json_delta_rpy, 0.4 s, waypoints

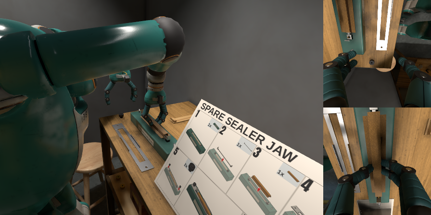R 409 89 78, 0 0 -100, 98 18 0, 13, tips 0 -15 145, 12 14 145, -12 14 145. L 293 223 135, 0 0 -100, -98 -17 0, 97, tips 0 59 146, 12 -55 147, -12 -55 147. Base. Camera 182 -606 486, 31 85 -42, 94 -32 5

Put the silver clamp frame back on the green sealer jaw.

{"right": {"position": {"x": 2.8, "y": 1.3, "z": -1.7}, "rotation": {"roll": -0.1, "pitch": -0.1, "yaw": 0.0}, "grip": 0.00, "thumb": {"thumb_x": 0.0, "thumb_y": 35.0, "thumb_z": -22.0}, "index": {"index_x": 0.0, "index_y": -25.2, "index_z": -12.3}, "middle": {"middle_x": 0.0, "middle_y": -25.2, "middle_z": -12.3}}, "left": {"rotation": {"roll": -0.2, "pitch": 0.1, "yaw": 0.3}, "grip": 0.56, "thumb": {"thumb_x": 0.0, "thumb_y": -10.5, "thumb_z": 0.1}, "index": {"index_x": 0.0, "index_y": 18.0, "index_z": 0.1}, "middle": {"middle_x": 0.0, "middle_y": 19.0, "middle_z": 0.1}}}
